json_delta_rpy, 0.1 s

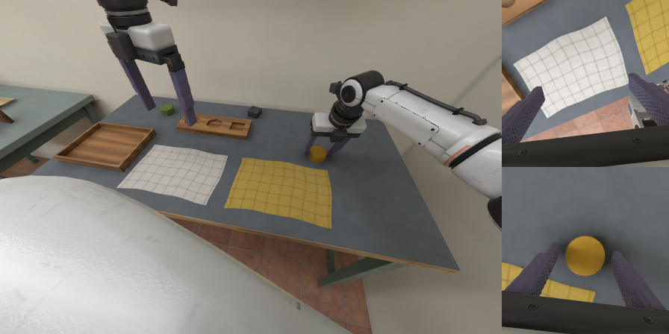R 622 34 31, 24 11 -97, 43 -90 0, 80. L 363 388 221, 0 0 -100, 0 -100 0, 128. Base. Camera 137 37 446, 56 31 -76, 48 -88 0

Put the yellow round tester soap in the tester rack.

{"right": {"position": {"x": 0.0, "y": 0.1, "z": -1.2}, "grip": 0.58}}
